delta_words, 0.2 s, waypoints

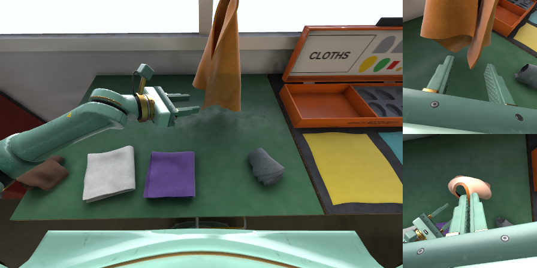R 62 69 366, 0 92 40, 100 -4 9, 4. L -33 315 310, 78 39 48, 52 0 -85, 47. Base. Head 0 57. Camera 1279, 0 84 54, 100 0 0

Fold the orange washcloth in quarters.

R right 0 open 2 L right 34 down 14 away 16 tipaway 1 cw 1 tipright 1 close 5 B500500500 E501500
